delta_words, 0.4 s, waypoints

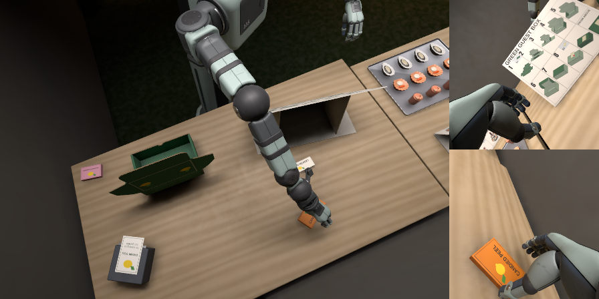R 260 891 103, 1 100 1, 82 0 -57, 72, tips 13 -3 105, 18 82 106, 3 82 105, -11 82 102. L 428 757 757, 4 97 -25, -13 26 96, 31, tips 12 -18 104, 18 -61 105, 3 -61 105, -11 -61 102. Base. Camera 1732, -6 93 36, 100 6 0

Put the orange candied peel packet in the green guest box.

R right 2 down 46 tipaway 0 close 1t500501500i500499500m500500500 L right 0t500500500i500500500m500500500r500500500 B500500500
